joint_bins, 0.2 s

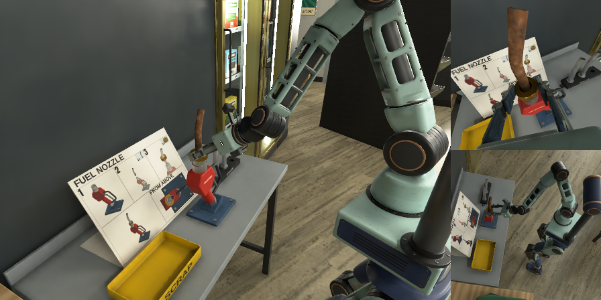R joints -3 24 42 133 53 -43 140, 516 269 283, 80 17 -58, 21 -98 0, 53. Torso joints 380. Camera -152 719 720, 68 -56 -47, -64 -77 0

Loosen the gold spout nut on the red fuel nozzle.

171 124 140 137 43 165 152 73 128
